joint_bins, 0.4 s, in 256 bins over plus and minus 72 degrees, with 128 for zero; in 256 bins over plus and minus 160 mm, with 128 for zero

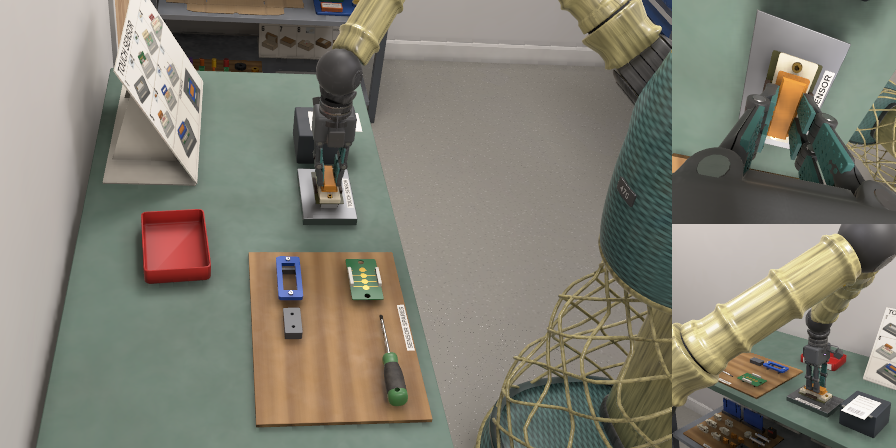R joints 133 36 29 110 -62 -53 -40, 702 -256 74, -1 0 -100, -100 7 1, 24. Torso joints 626. Base. Camera 1035 1084 1066, -20 -75 -63, -98 18 10

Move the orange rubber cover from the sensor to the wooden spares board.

126 120 135 125 133 126 133 46 128 128 128 128
